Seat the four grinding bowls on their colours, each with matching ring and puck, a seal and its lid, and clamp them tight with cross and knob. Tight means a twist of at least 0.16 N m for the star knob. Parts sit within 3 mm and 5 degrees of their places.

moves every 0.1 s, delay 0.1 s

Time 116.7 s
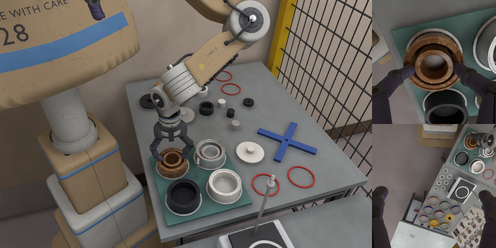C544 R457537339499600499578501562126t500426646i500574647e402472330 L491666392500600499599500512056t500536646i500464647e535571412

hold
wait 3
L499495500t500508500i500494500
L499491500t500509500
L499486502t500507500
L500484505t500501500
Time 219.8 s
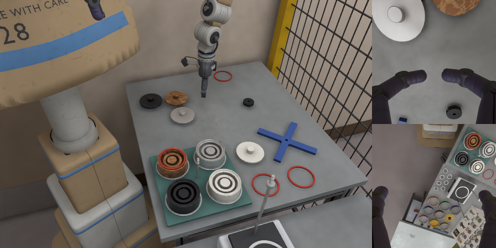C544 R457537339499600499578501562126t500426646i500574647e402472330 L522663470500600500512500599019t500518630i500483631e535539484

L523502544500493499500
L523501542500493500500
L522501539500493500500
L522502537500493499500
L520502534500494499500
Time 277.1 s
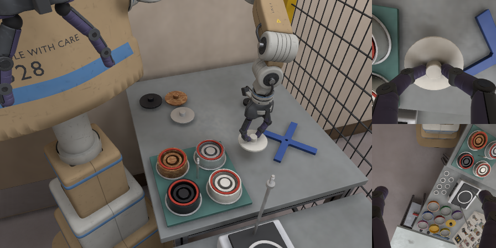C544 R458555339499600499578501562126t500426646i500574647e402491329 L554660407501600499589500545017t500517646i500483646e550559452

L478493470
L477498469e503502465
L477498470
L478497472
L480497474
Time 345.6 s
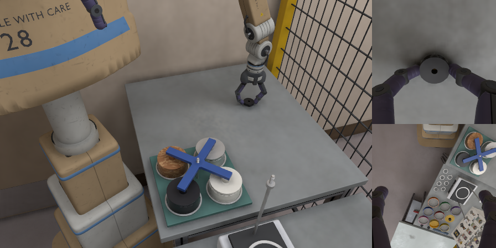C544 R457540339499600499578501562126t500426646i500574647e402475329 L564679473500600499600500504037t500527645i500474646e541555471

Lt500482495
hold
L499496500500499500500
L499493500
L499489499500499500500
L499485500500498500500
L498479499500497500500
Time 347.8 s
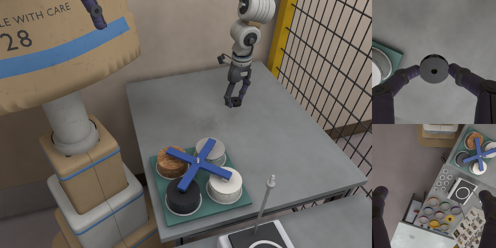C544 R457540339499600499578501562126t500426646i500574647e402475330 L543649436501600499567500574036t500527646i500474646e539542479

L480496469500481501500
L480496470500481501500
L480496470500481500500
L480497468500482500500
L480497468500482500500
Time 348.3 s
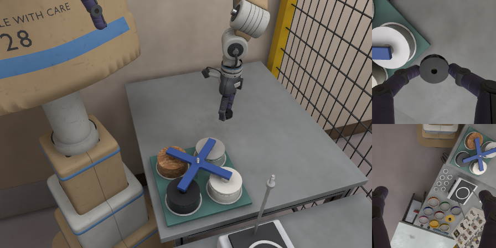C544 R457540339499600499578501562126t500426646i500574647e402475330 L533648420501600500538500592036t500527646i500474646e545547465

L480498468500481500500
L480498469500481500500
L481498470500482500500
L482497472500483500500e503505463
L484496473500483500500
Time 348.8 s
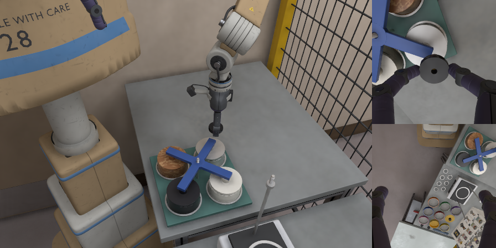C544 R457540339499600499578501562126t500426646i500574647e402475330 L524647405501600500507500600036t500527646i500474646e549553446

L485496475500484500500
L485497478500486500500
L485497480499488500500e498498470
L486497481499489500500
L488498483500490500500
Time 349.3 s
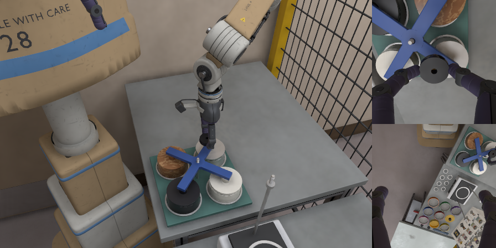C544 R457540339499600499578501562126t500426646i500574647e402476330 L517647393501600500481500598036t500527646i500474646e549554429

L490499484500490500500e495499478
L491500486500491500500
L492502488500493500500e495497483
L492504490500494500500
L493505492500495500500
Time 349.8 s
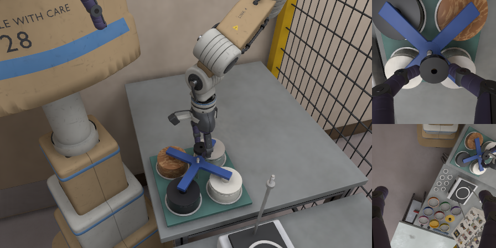C544 R457540339499600499578501562126t500426646i500574647e402476330 L513647385500600500466500594036t500527646i500474646e546554418

L494505494500496500500
L497502496
L498500498499499500500
hold
L498499500
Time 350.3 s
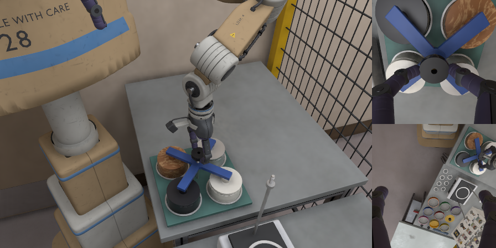C544 R457540339499600499578501562126t500426646i500574647e402475330 L511650383500600500461500592036t500527646i500474646e545555414

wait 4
L498499501
hold
hold
hold
L498500500
L498501501
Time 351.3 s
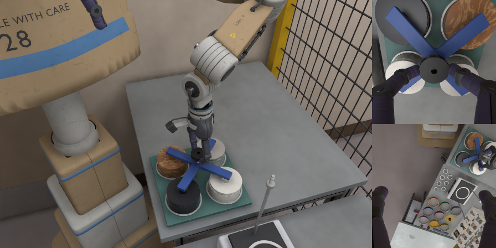C544 R457540339499600499578501562126t500426646i500574647e402475330 L511650383500600500462500592036t500527646i500474646e545556415

L498502501
L498503501
L498503500
L499502500
L499501500
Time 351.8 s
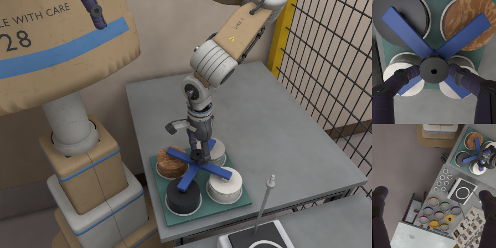C544 R457540339499600499578501562126t500426646i500574647e402475330 L511652383500600500462500592036t500527646i500474646e544557415

hold
hold
L499499500
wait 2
L498500501
L498501501
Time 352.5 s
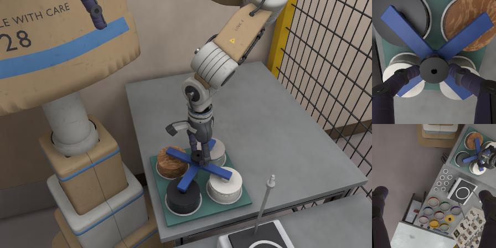C544 R457540339499600499578501562126t500426646i500574647e402475330 L511653383500600500462500592036t500527646i500474646e544557415

L498501500
L498500500
hold
hold
L498500500
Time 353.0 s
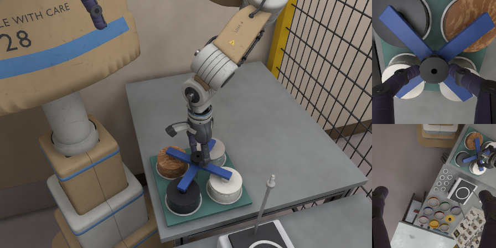C544 R457540339499600499578501562126t500426646i500574647e402475330 L511654383500600500462500592036t500527646i500474646e544558415

hold
L498500500
L498500500
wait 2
L498500500500507500500
L498500500500516499500
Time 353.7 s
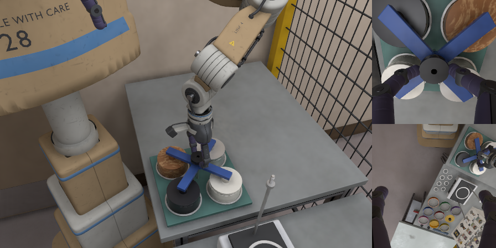C544 R457540339499600499578501562126t500426646i500574647e402475330 L511654383500600500462500593036t500527646i500474646e544558415

L498500500500526499500e500496494
L498500500500533500500
L498500500500537500500
L498500501500538500500
L498500501500539500500
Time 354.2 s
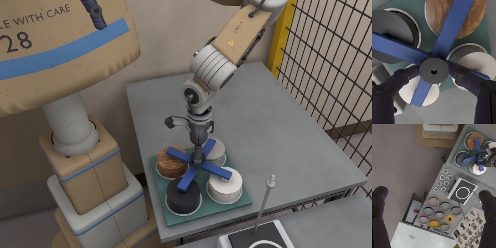C544 R457540339499600499578501562126t500426646i500574647e402476330 L511654383501600500513500599036t500527646i500474646e544557413

L498500501500538500500e499495495
L498500501500538500500
L498500501500538500500
L498500501500538500500
L498500501500538500500
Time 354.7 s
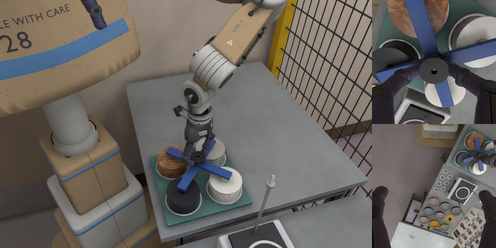C544 R457540339499600499578501562126t500426646i500574647e402476330 L510654382500600499573500569036t500527646i500474646e544554411

L498500501500538500500e499494495
L498500501500538500500
L498500501500538500500
L498500501500538500500
L498500501500539500500
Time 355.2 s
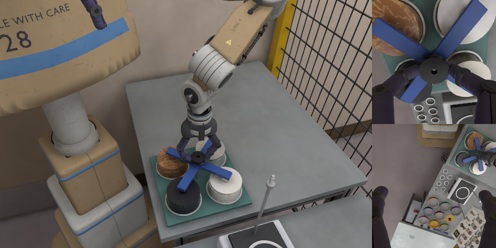C544 R457540339499600499578501562126t500426646i500574647e402475330 L510654382500600499600500509036t500527646i500474646e544552409

L499500501500538500500
L498500501500535500500e498494494
L498500501500532500500
L498500501500525500500e500501499
L499500501500518500500e501507504
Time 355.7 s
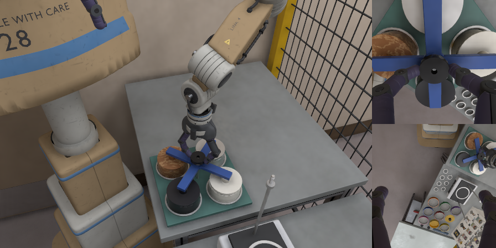C544 R457540339499600499578501562126t500426646i500574647e402475330 L509654382499600499586500450036t500527646i500474646e543549407

L499500501500510500500
hold
hold
L498500501501509500500t500482493i500525492
L498500501500520500500
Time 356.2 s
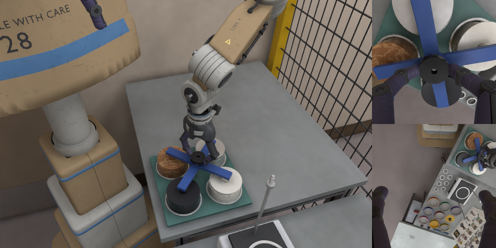C544 R457540339499600499578501562126t500426646i500574647e402476331 L509654382499600499579500439036t500527646i500474646e544551408

L499500501500533500500
L499500502500541500500
L498500501500546499500e499502500
L498500501500547499500
L499500501500547500500
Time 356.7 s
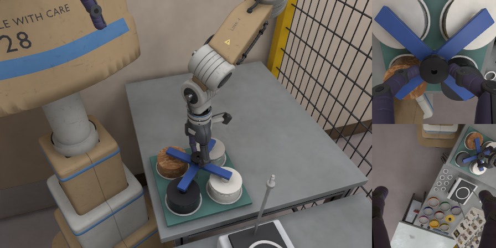C544 R457540339500600499578501562126t500426646i500574647e402476330 L508654383499600500526500404036t500527645i500474646e544550408

L499500501500547500500e500502502
L499500501500547500500
L499500501500547500500
L499500501500547500500e500500499
L499500501500547500500e501504502
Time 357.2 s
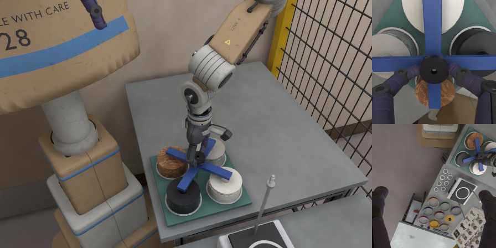C544 R457540339499600499578501562126t500426646i500574647e402475329 L509654384499600501446500416036t500527645i500474646e543549408

L499500501500546500500
L499500501499547500500
L499500500499547500500e500501501
L499500500500545500500
L499500500500543500500
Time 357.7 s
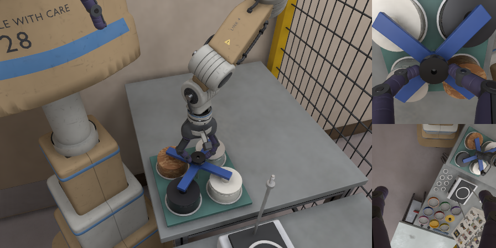C544 R457540339499600499578501562126t500426646i500574647e402476331 L509655384500600500402500482036t500527645i500474646e544550408

L499500500500539500500
L499499501500530500500
L499499500500522500500
L499500500500512500500
hold
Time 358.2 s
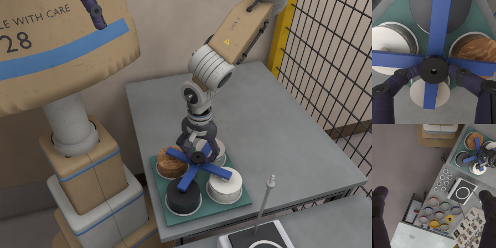C544 R457540339499600499578501562126t500426646i500574647e402476331 L510655384500600501407500536036t500527645i500474646e543548406

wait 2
L499498501t500491498i500513497
L499498501500499500500t500499500i500501500
L499497501500490500500t500502500i500498500
L499497501500480500500t500504500i500496500
L499497500500468500500t500504500i500496500
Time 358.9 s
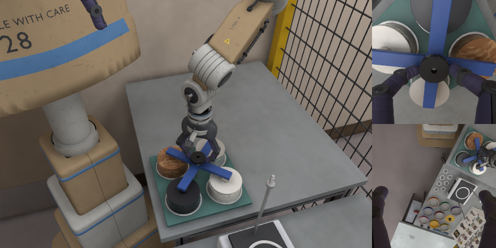C544 R457540339499600499578501562126t500426646i500574647e402476331 L510654384500600501404500529040t500529645i500472647e543548407

L498498500500458500500
L498499500500452500500i500497500
L498499500500448500500
L499498500500447499500t500501500
L499498500501445499500i500499500
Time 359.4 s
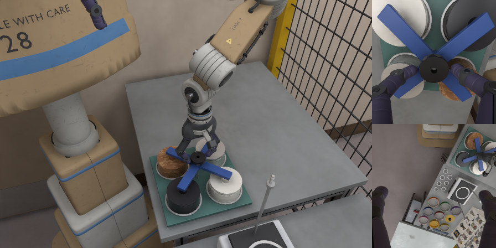C544 R457540339499600499578501562126t500426646i500574647e402476331 L509654384499600500412499452048t500532645i500468646e544551409

L499499500500445500500
L498499500500445500500t500501501
L498498500500447500500
L498498500500446500500e499504502
L498499500500445499500
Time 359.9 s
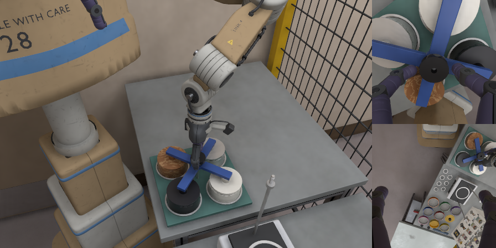C544 R457540339499600499578501562126t500426646i500574647e402476330 L508654383499600500491500400050t500534646i500468646e544555412

L498499500500447500500
L498499500500446500500
L499499500500446500500
L499499500500446500500
L499499501500445500500e499504502
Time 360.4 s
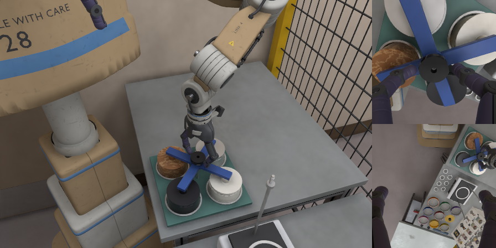C544 R457540339499600499578501562126t500426646i500574647e402476330 L509654382499600499577500436050t500534646i500468646e544558414

L498499501501445500500
L498499500500447500500
L498498500500447500500
L499498501500447500500e499502502
L499498501500446500500e500496498
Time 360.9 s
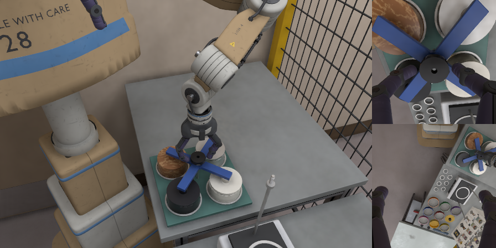C544 R457540339499600499578501562126t500426646i500574647e402476330 L510654382500600499596500528050t500534646i500467646e544561416

L499498500500445500500
L498498500500446500500
L499498500500446500500e499503501
L498499500500450500500e500496496
L498499500500456500500
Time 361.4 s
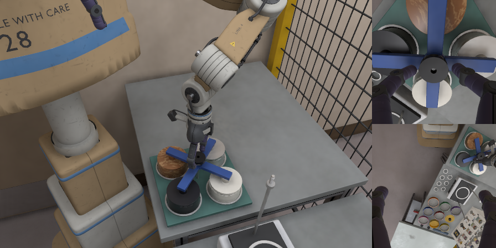C544 R457540339499600499578501562126t500426646i500574647e402475330 L511654383501600500531500595050t500534646i500467646e544562417

L498499500500466500500
L499499500500476500500
L499499500500488500500
L499498500500496500500
hold
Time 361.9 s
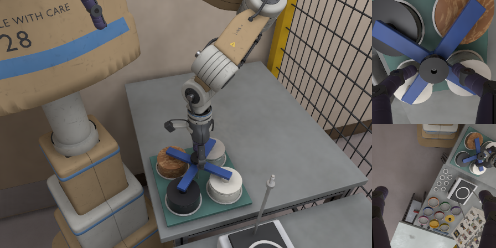C544 R457540339499600499578501562126t500426646i500574647e402475330 L511654383500600500487500599050t500534646i500467646e544562417

hold
Lt500495500i500505500
hold
Lt500494500
Lt500494500i500505500
Lt500497500i500505500
Lt500498499i500501500
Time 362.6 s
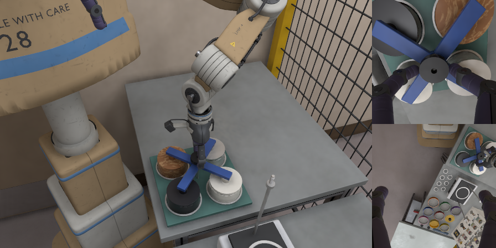C544 R457540339499600499578501562126t500426646i500574647e402475330 L511654383500600500487500599039t500528647i500472647e544562417

Lt500492497i500511497
Lt500485495i500520493
Lt500481494i500526491
hold
Lt500481494
Li500525491
Lt500482494
L498498500500501500500
L498498500500508500500
L498498500500518500500
L498498500500530500500
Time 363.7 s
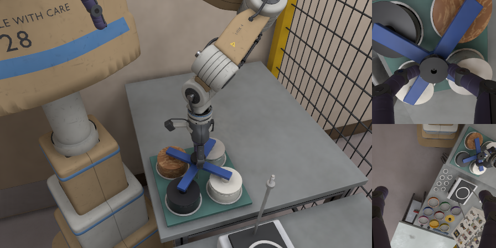C544 R457540339499600499578501562126t500426646i500574647e402475330 L511654383500600500495500600036t500526646i500474646e544561417

L498498500500538499500e501493495
L499498500500545499500
L499498500500549500500
L499498500500550500500
L499498500500551500500
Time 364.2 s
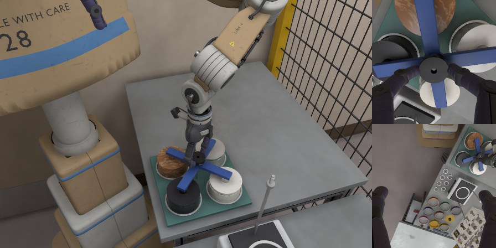C544 R457540339499600499578501562126t500426646i500574647e402475330 L511654382500600499565500576036t500526646i500474646e544559415

L498498500500550500500e501492494
L498498501500551500500
L498498501500550500500
L498498501500551500500
L498498501500550500500
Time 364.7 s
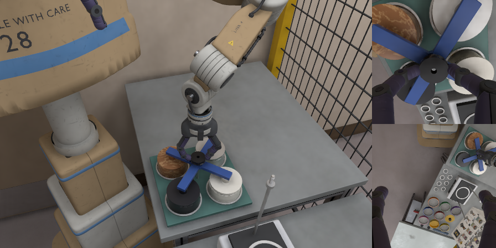C544 R457540339499600499578501562126t500426646i500574647e402476330 L510654382500600499600500497036t500526646i500474646e544556413

L498498500500551500500e499492493
L498498501500550499500
L498498500500550500500
L498498500500550500500
L498499500500551500500
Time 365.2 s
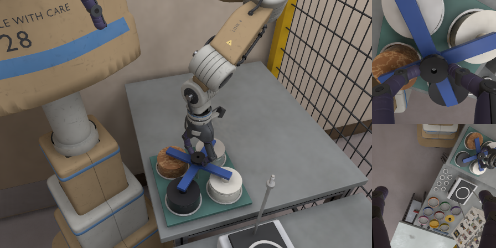C544 R457540339499600499578501562126t500426646i500574647e402475330 L509654382499600500559500419036t500526646i500474646e544553410

L499499500500550500500e499492494
L499498500500551500500
L499499500500551500500
L498499500500550500500
L498499500500551500500e500501501
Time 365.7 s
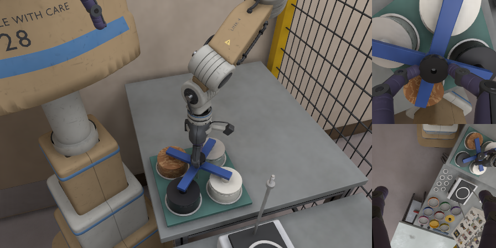C544 R457540339499600499578501562126t500426646i500574647e402475330 L508654383499600501473500404036t500526646i500474646e543550408

Re501501503 L498499501499550500500
L499499501499551500500
L499499500500551500500e500501500
L499499500500551500500
L499499500500550500500
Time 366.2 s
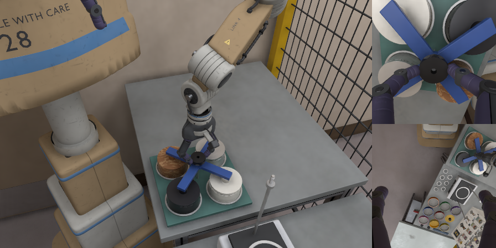C544 R457540339500600499578501562126t500426646i500574647e402475330 L509654384499600501408500462036t500526646i500474646e543550407

L499499500500547500500
L499499500500541500500
L499499500500531500500
L499498500500522500500
L499498500500511500500
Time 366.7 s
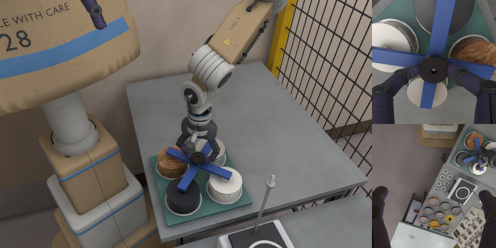C544 R457540339499600499578501562126t500426646i500574647e402475330 L510654384500600501405500532036t500526646i500474646e543548406

L499499500500504500500
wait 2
Lt500486496i500520494
Lt500495499i500507499
L499498501t500501500i500499500
Lt500503500i500497500
L498499501t500505500i500495500
Lt500505500i500494500
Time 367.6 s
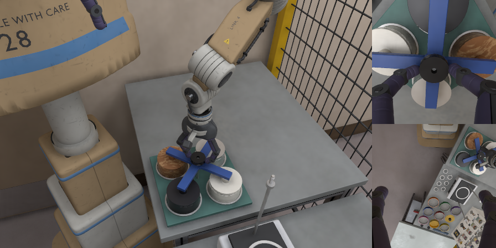C544 R457540339499600499578501562126t500426646i500574647e402475330 L510654384500600501407500538040t500529646i500472646e543547406

Li500496500
hold
L499498500500499499500
L499498500500490499500
L498499500500480500500
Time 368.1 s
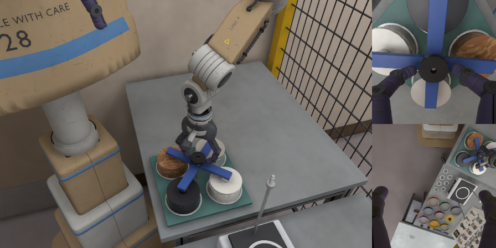C544 R457540339499600499578501562126t500426646i500574647e402475330 L510654384500600501407500537050t500533646i500467646e543547406

L498499500500468500500
L498499500500459500500
L499499500500452500500
L499499500500448500500e501505504
L499498501500446499500
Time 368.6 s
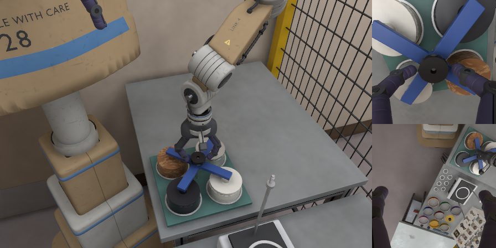C544 R457540339499600499578501562126t500426646i500574647e402475330 L509654384499600501402500478050t500534646i500467646e544550408

L498498500500447499500
L498499500500446500500
L499499500500446500500
L498499500500446499500
L498498500500445499500e500505502
